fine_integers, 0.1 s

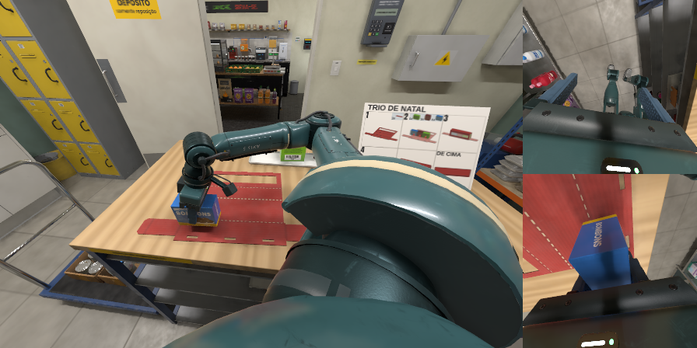R 420 -229 68, 22 13 -97, -54 84 0, 50. L 355 218 191, 0 0 -100, 0 -100 0, 110. Base. Head -54 38. Camera 80 -70 456, 46 -64 -61, -81 -58 0
42005,-22934,6754,-8099,27770,1013,4991,35489,21793,19072,31414,1,-12,11000,0,0,0,-9509,6592

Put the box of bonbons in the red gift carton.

41801,-21817,6359,-8121,27755,1053,4391,35473,21783,19107,31409,3,0,11000,-6,10,-1,-9505,6595
